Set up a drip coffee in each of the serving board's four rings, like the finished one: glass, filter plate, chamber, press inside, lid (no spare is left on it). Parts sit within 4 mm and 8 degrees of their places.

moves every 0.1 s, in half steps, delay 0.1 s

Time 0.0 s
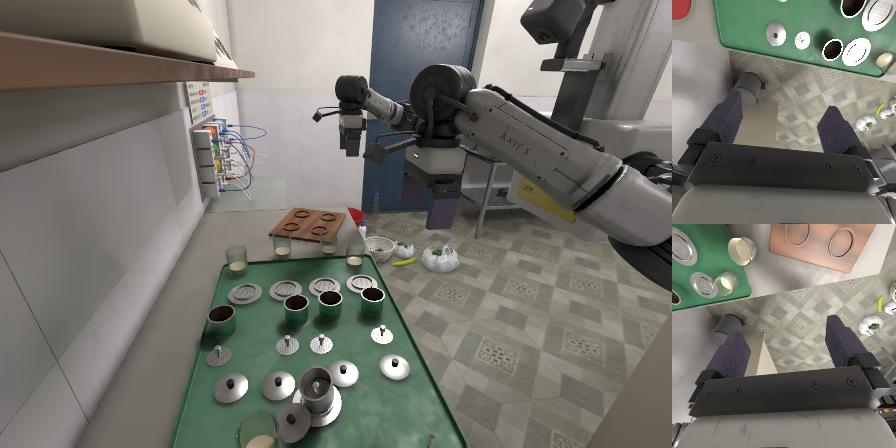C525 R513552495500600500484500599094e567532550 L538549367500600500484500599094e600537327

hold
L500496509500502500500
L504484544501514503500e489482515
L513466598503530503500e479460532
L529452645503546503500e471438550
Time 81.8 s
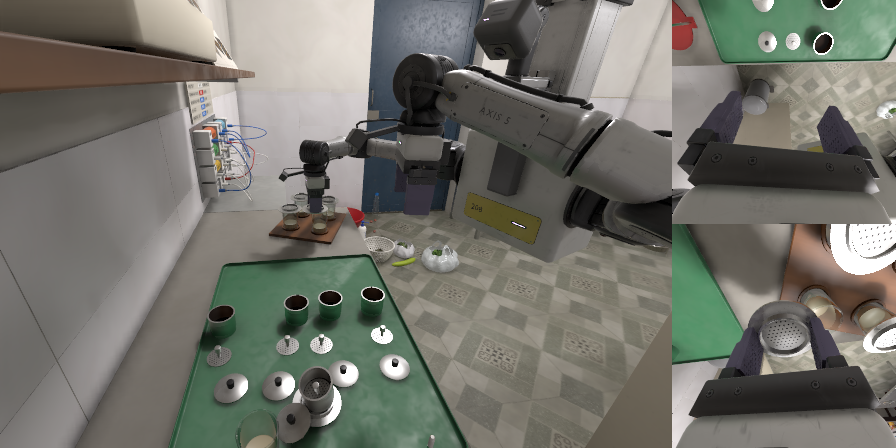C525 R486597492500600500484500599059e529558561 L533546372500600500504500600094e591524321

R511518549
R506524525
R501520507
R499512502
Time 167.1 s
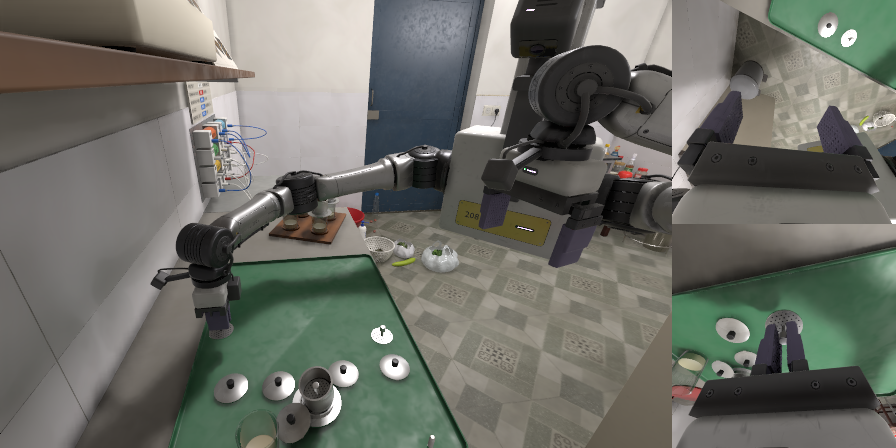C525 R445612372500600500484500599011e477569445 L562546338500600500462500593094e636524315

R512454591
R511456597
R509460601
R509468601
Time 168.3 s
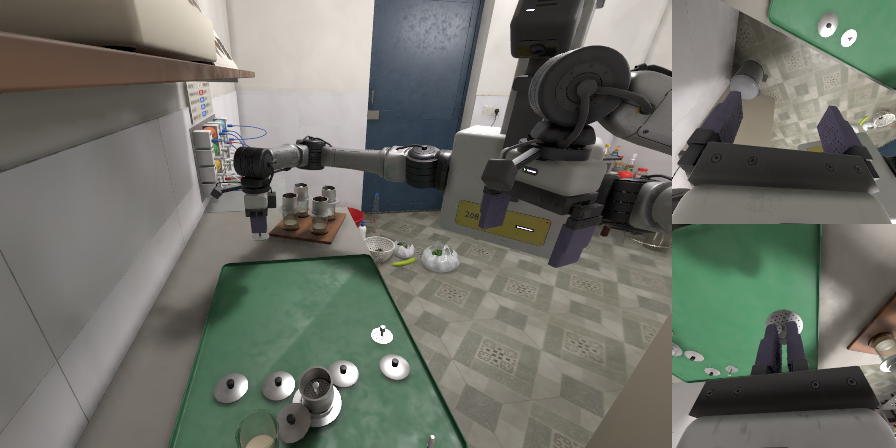C525 R453592437500600499484501599011e481558510 L562546338500600500462500593094e636524315

R515480608
R516480606
R517480604e563484574
R515482603e567488570
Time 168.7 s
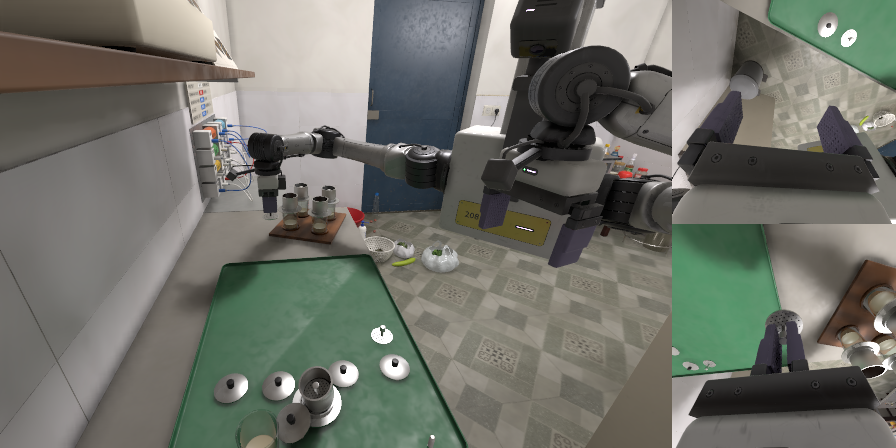C525 R456587461500600499484501599011e493552530 L562546338500600500462500593094e636524315

R515486603
R514488605
R513488607
R516488606
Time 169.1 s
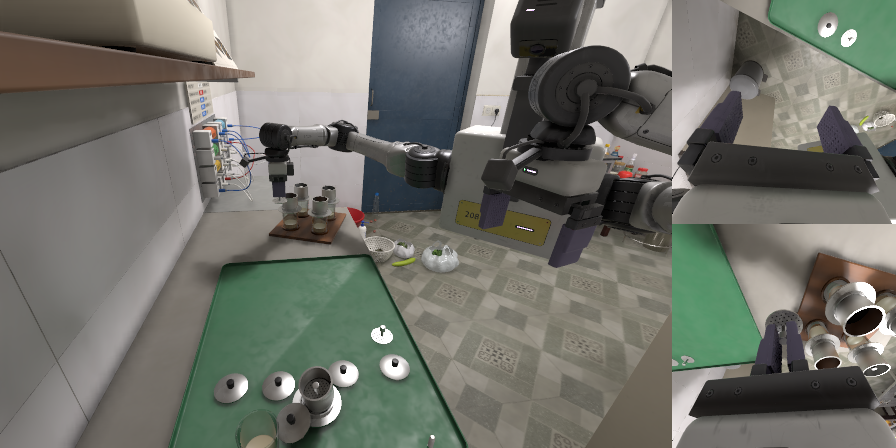C525 R459584484500600499483501599011e509549544 L562546338500600500462500593094e636524315

R515492603e571492541
R513500593e560500532
R511506577
R508516550
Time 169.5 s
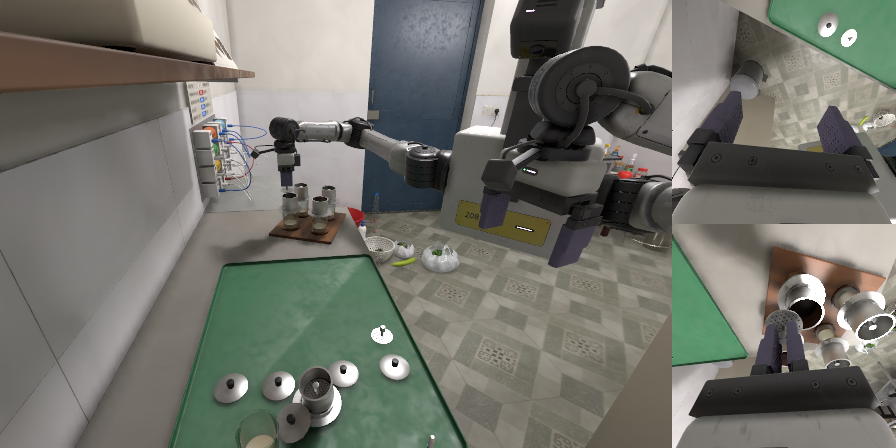C525 R462583505500600499484501599011e524547554 L562546338500600500462500593094e636524315

R504522526
R502518510
R500512504
hold
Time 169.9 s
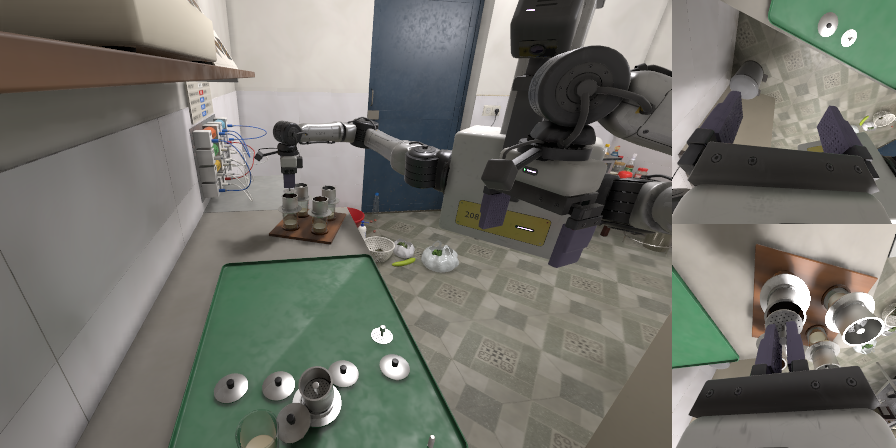C525 R462587511500600500484500599011e530547556 L562546338500600500462500593094e636524315

hold
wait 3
R500502500
R498506499
R498510499
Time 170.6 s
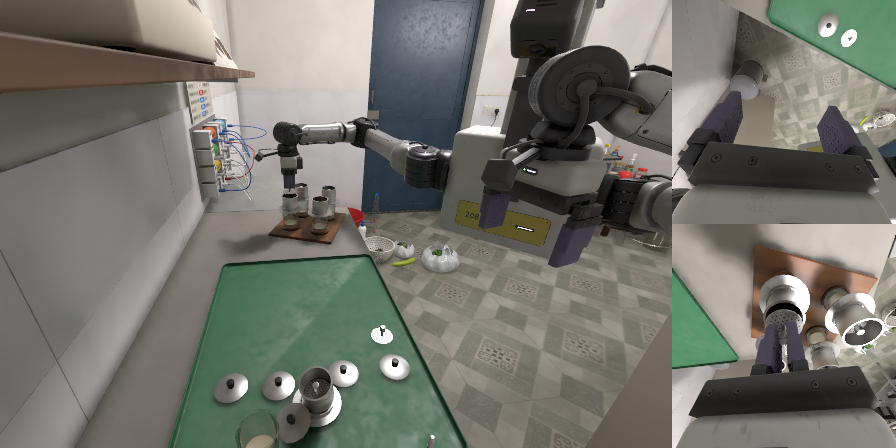C525 R462588511500600500484500599011e530547556 L562546338500600500462500593094e636524315

R498512499
R498512499
R500510500
R500510500
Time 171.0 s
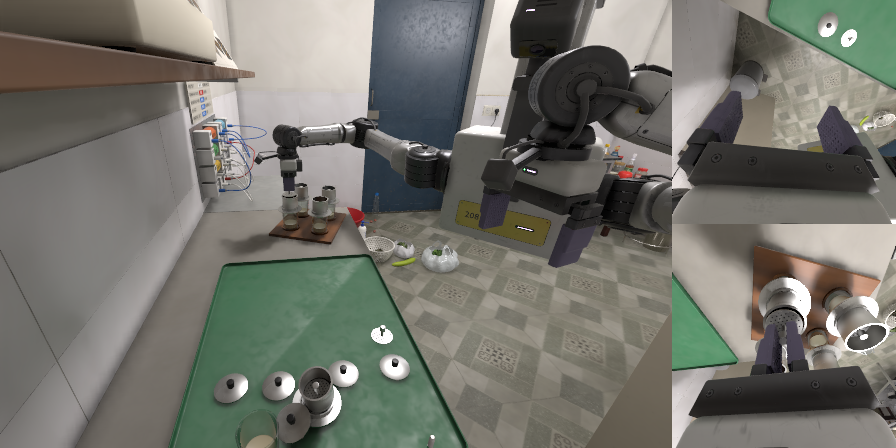C525 R462590511500600500484500599011e529547556 L562546338500600500462500593094e636524315

R500510500
R500510500
R500510500
R500510500
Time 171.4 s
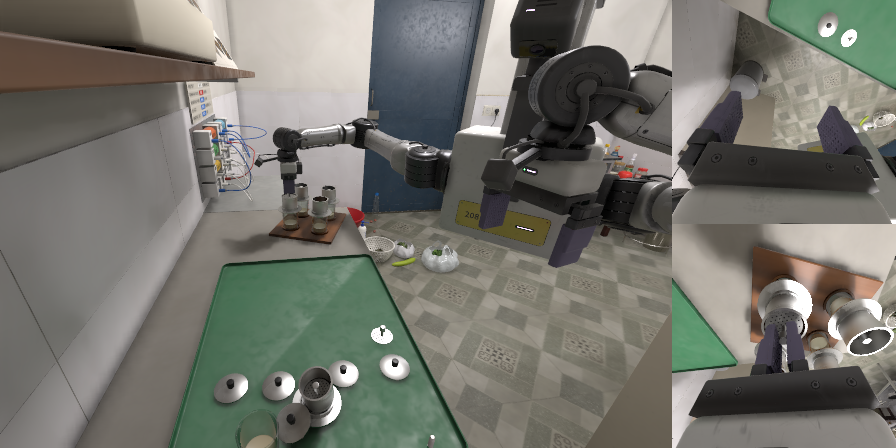C525 R462592511500600500484500599011e529547556 L562546338500600500462500593094e636524315

R500512500
R500512500
R500512500
R500512500e496506498
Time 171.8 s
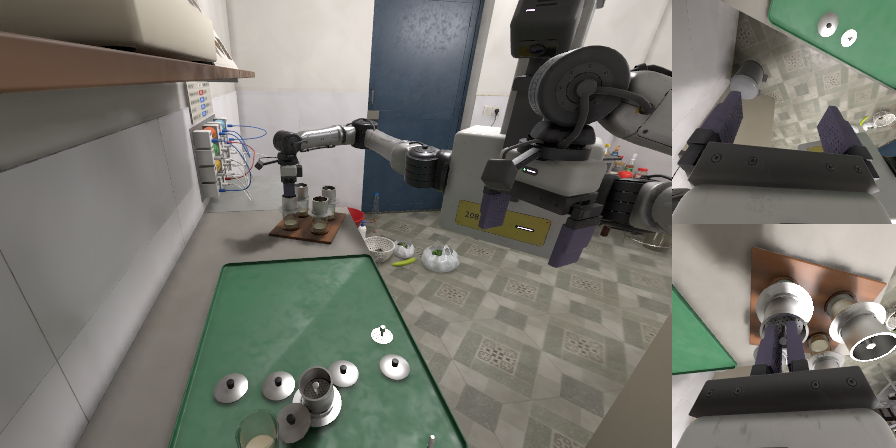C525 R462595511500600500484500599011e529547556 L562546338500600500462500593094e636524315

R500510500e496506498
R500510500e498504499
R500512500e498502499
R500512500e498502499
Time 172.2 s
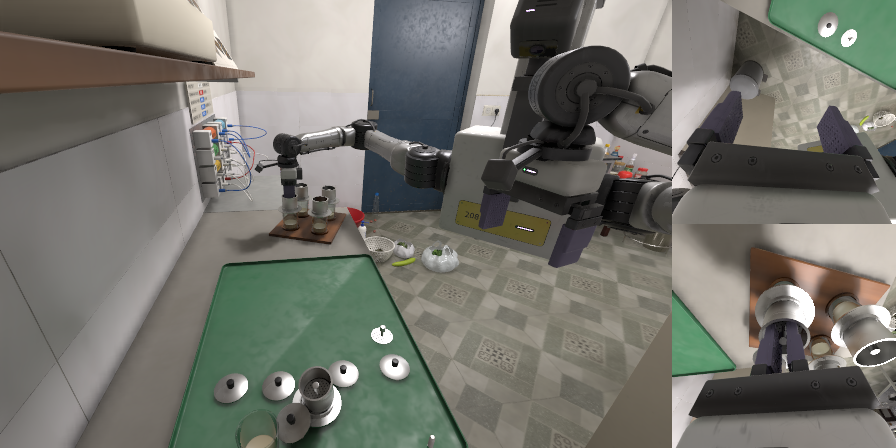C525 R462597511500600500484500599011e529548556 L562546338500600500462500593094e636524315

R500510500e498504499
R500508500
hold
R500504500
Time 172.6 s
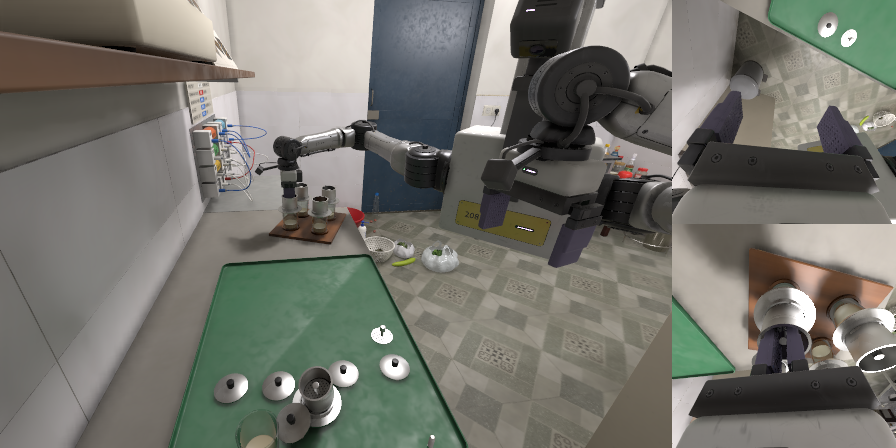C525 R462599511500600500484500599011e529549556 L562546338500600500462500593094e636524315

hold
hold
hold
R500502500500500500514
R500502500500500500503
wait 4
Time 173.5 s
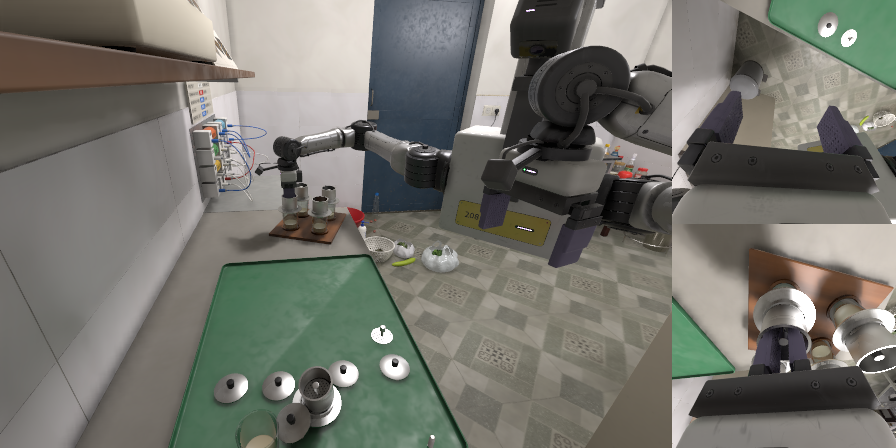C525 R462600511500600500484500599014e529549556 L562546338500600500462500593094e636524315

R500494500
R500488500
R500480500
R500474500
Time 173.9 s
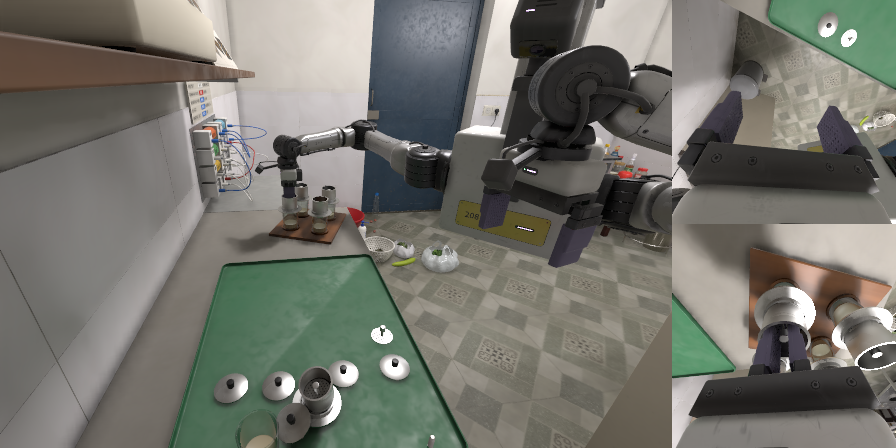C525 R462598511500600500484500599014e529549556 L562546338500600500462500593094e636524315

R501468498
R503464493
R510470478
R516478459e487502494
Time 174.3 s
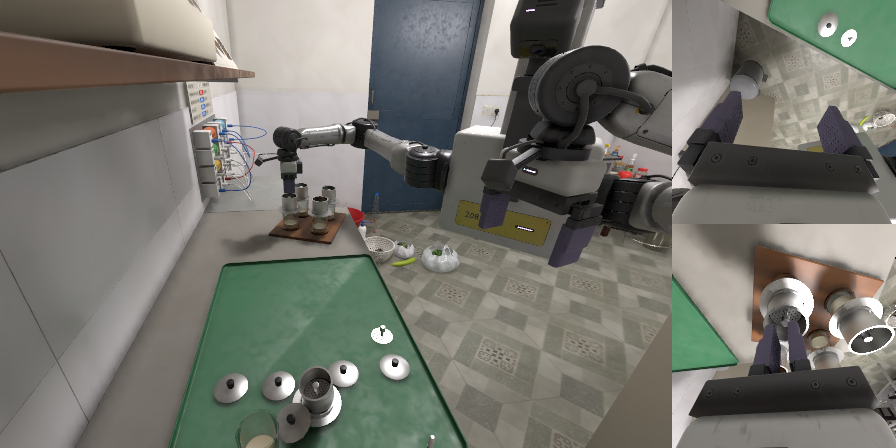C525 R462590510500600499484500599014e529547556 L562546338500600500462500593094e636524315

R525486435e476504489
R532492414500500500517e467504485
R536500405
R539506404500498500500
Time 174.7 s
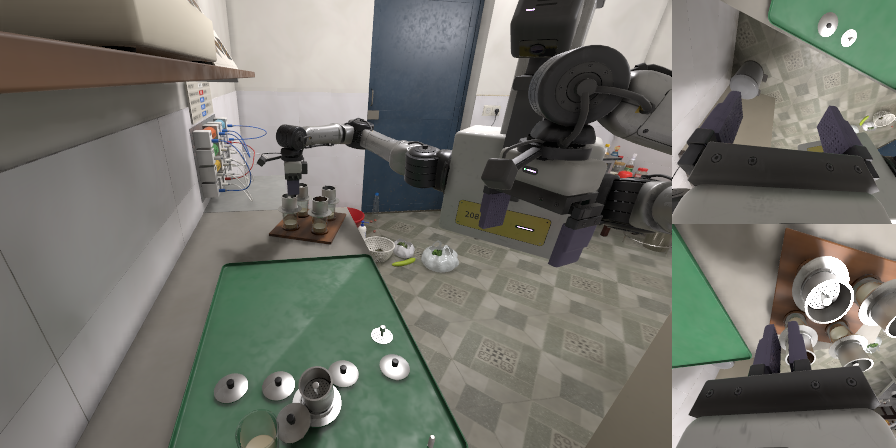C525 R468588494500600500484500599014e525548554 L562546338500600500462500593094e636524315

R540508402
R540508402
R541510400499498497500e431514454
R539512399498496499500e426520445
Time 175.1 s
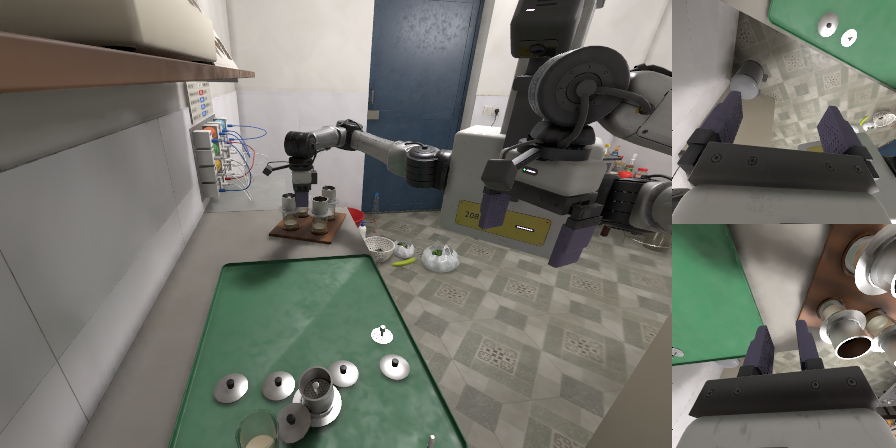C525 R478590473500600500483500598031e514548548 L562546338500600500462500593094e636524315

R539512399
R540512402500498500500
R540514402
R540516402498496499500
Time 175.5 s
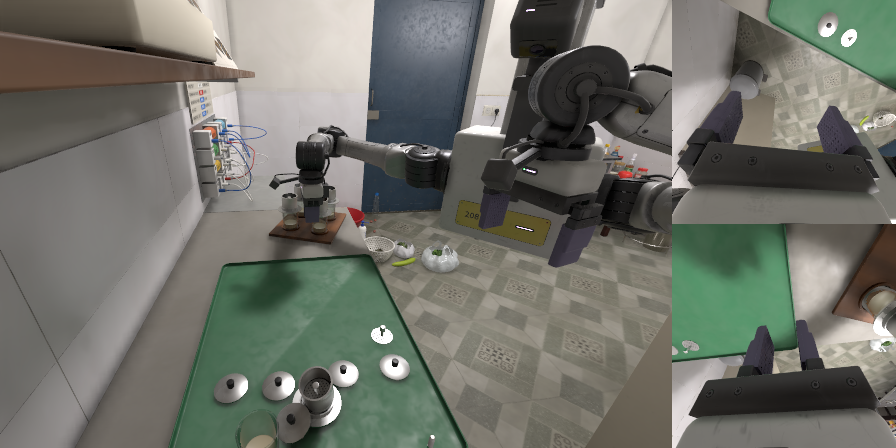C525 R487592451500600501481499598031e497552534 L562546338500600500462500593094e636524315

R540518402
R539518404
R538516401500498500500
R539516399500496500500
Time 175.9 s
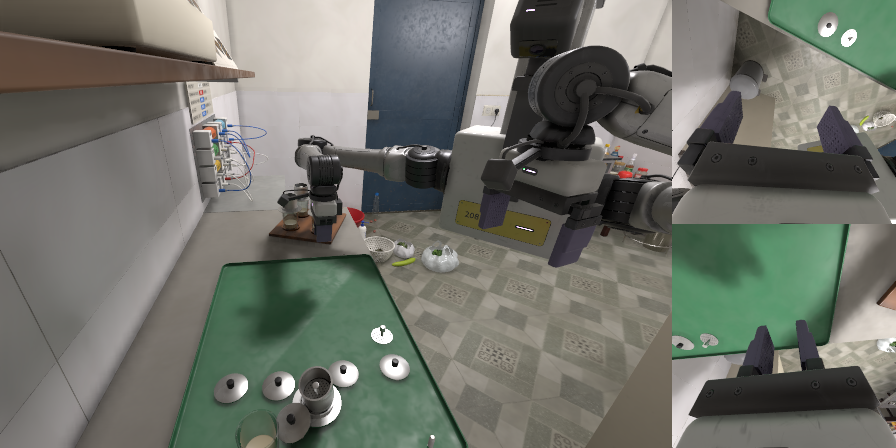C525 R495596430500600500479500598031e482557513 L562546338500600500462500593094e636524315

R539520399e460524383
R537522403500498500500e470516386
R536520405e480520384
R538520405498498499500
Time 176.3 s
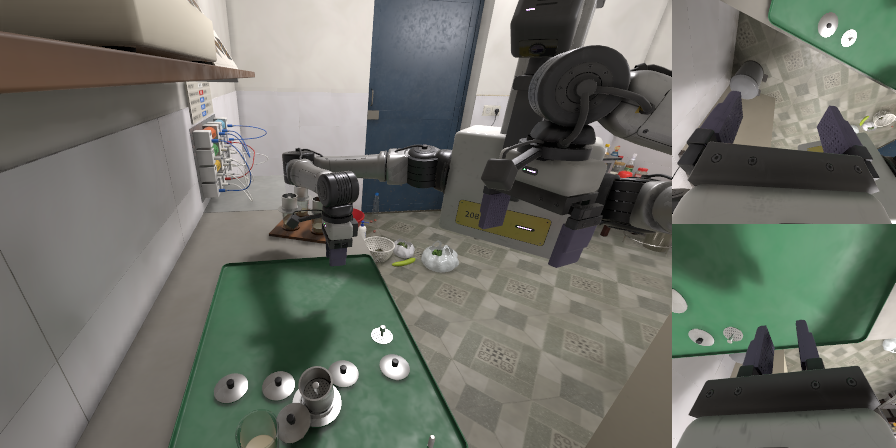C525 R504600408500600500477499597031e474563486 L562546338500600500462500593094e636524315

R536520405498496499500
R537524403
R539526404
R539526408
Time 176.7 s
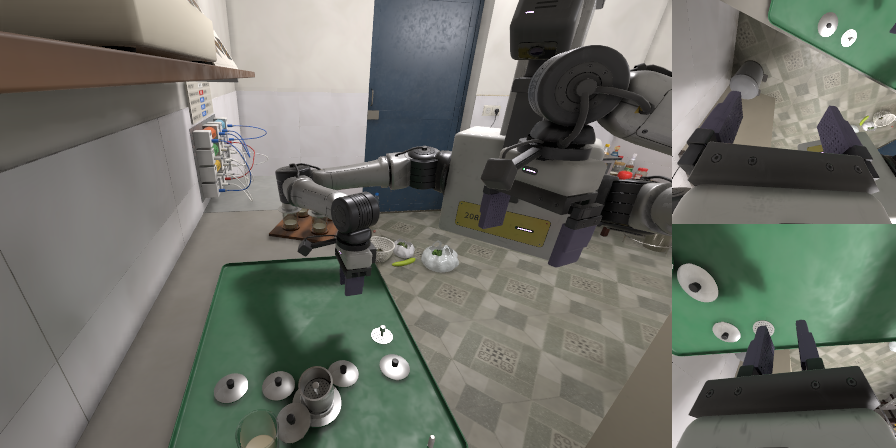C525 R513605387500600500475500597031e473568461 L562546338500600500462500593094e636525315

R533528421
R528530434
R519526454
R510522472
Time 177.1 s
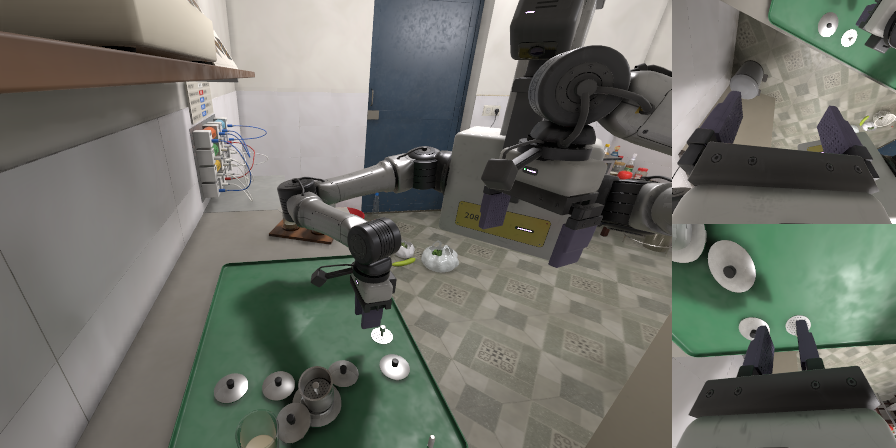C525 R520611371500600500475500597031e478572442 L562546338500600500462500593094e636525315

R504516486
R501512494
hold
hold
